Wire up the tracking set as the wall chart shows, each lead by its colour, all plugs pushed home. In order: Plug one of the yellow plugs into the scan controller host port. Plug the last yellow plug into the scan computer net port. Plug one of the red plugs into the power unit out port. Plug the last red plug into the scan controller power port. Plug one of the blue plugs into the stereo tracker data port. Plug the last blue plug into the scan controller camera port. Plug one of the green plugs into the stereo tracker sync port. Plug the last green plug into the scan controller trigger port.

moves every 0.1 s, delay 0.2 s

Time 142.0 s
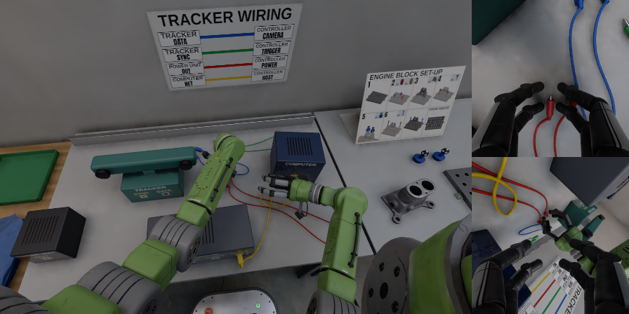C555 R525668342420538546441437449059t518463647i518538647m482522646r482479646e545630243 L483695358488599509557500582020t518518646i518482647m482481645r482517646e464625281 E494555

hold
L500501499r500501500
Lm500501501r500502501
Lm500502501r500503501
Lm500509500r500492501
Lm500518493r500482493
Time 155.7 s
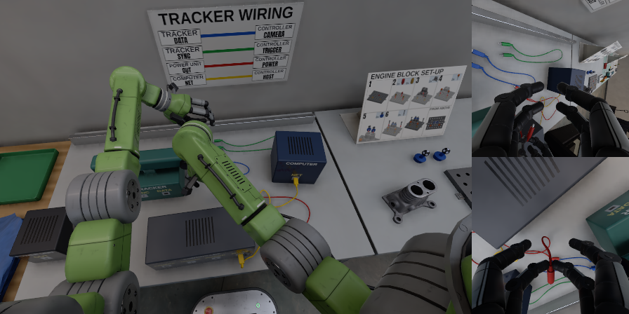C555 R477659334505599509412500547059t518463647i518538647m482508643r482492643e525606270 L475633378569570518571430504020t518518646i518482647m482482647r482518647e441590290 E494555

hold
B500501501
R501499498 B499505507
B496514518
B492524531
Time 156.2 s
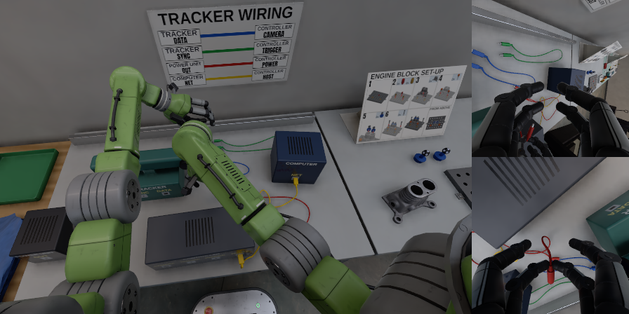C555 R477659334505599509412500547059t518463647i518538647m482508643r482492643e524606270 L475633378569570518571430504020t518518646i518482647m482482647r482518647e440590289 E494555

B488535544
B485543556
B482551566
B480556572
B478559577
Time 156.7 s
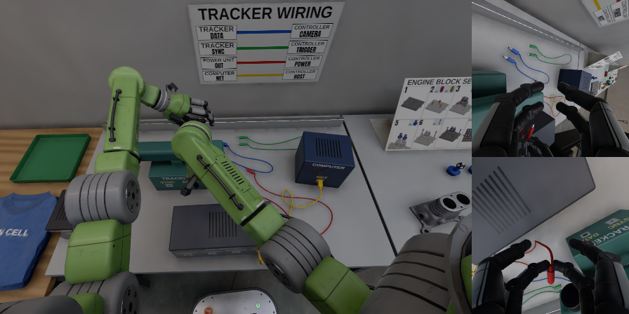C555 R476659333504599509412500547059t518463647i518538647m482508643r482492643e519606268 L474633377569571518571430504020t518518646i518482647m482482647r482518647e435590286 E494555

B477560579
B477560579
B478558576
B480554571
B482548564
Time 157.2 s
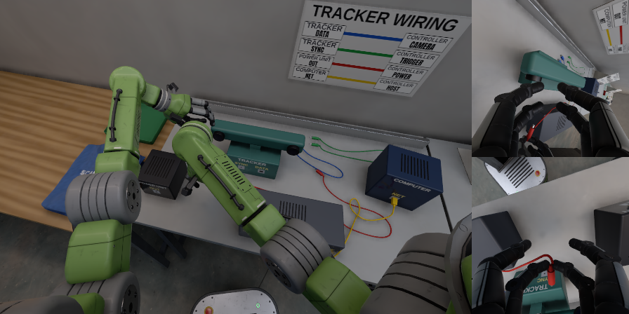C555 R477659333505599509412500547059t518463647i518538647m482508643r482492643e521606269 L475633378569570518571429504020t518518646i518482647m482482647r482518647e437590286 E494555

B486541553
B489532542
B493523529
B496512516
hold
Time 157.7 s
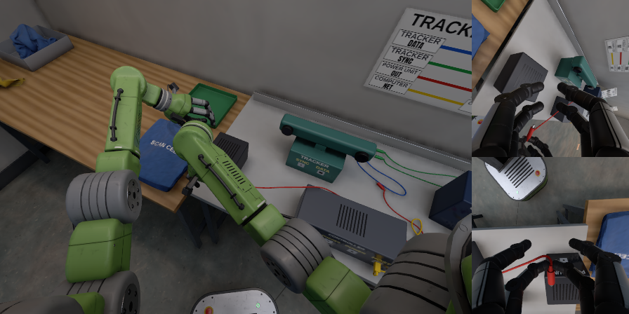C555 R479659334505599509412500547059t518463647i518538647m482508643r482492643e526606270 L476633378569570518571429504020t518518646i518482647m482482647r482518647e442590290 E494555

hold
hold
hold
hold
hold
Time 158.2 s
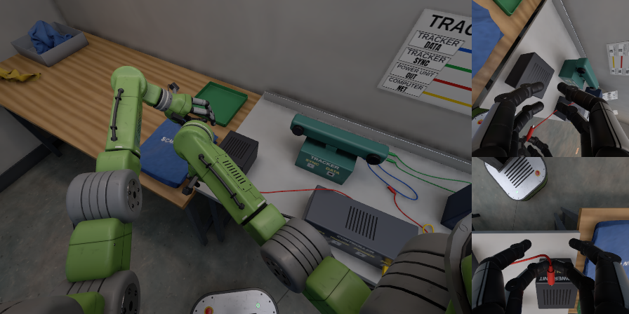C555 R477659334505599509412500547059t518463647i518538647m482508643r482492643e524606270 L475633378569570518571430504020t518518646i518482647m482482647r482518647e440590289 E494555

hold
hold
hold
hold
hold
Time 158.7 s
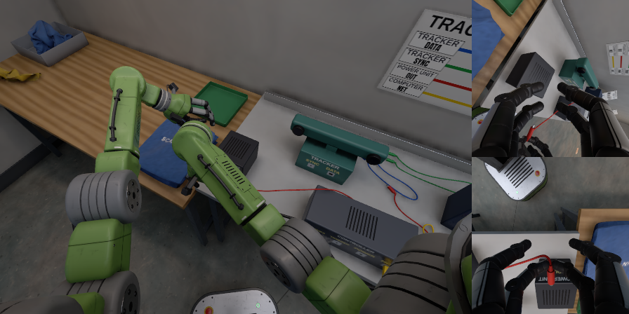C555 R477659334505599509412500547059t518463647i518538647m482508643r482492643e525606270 L475633378569570518571430504020t518518646i518482647m482482647r482518647e442590290 E494555

hold
R500501499
R500514504
R500529511
R499542516
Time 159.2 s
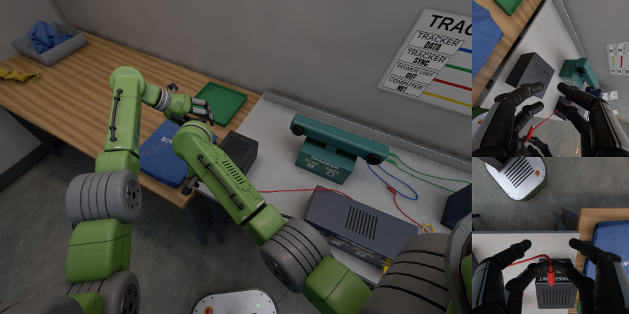C555 R477659334505599509412500547059t518463647i518538647m482508643r482492643e525607270 L475633378569570518571430504020t518518646i518482647m482482647r482518647e441590290 E494555

R499547519
R499544517
R500534513
R500519506501500501500
R500507501
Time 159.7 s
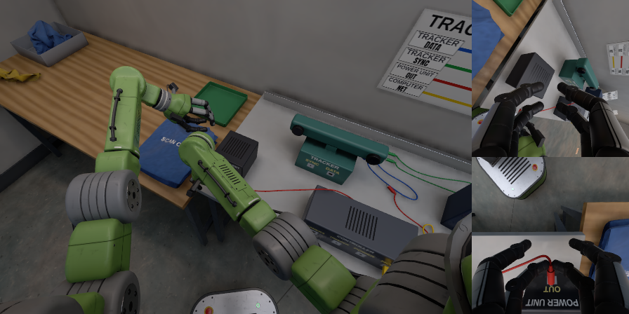C555 R476680342505600508412501547059t518463647i518538647m482508643r482492643e521613277 L475633378569570518571430504020t518518646i518482647m482482647r482518647e441590289 E494555

hold
hold
hold
hold
R505504506499500501500e500494507
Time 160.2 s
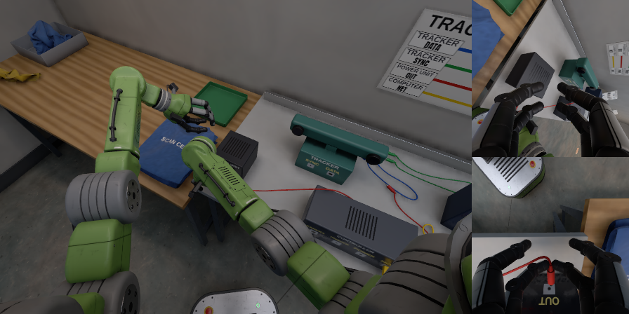C555 R476684344505599509412500547059t518463647i518538647m482508643r482492643e521614277 L475633378569570518571430504020t518518646i518482647m482482647r482518647e441590290 E494555

R510508512498501501500e500495512 Le500496502
R511508513498502501500
R510507509499501501500
R508504508499501501500
R507505506499501501500
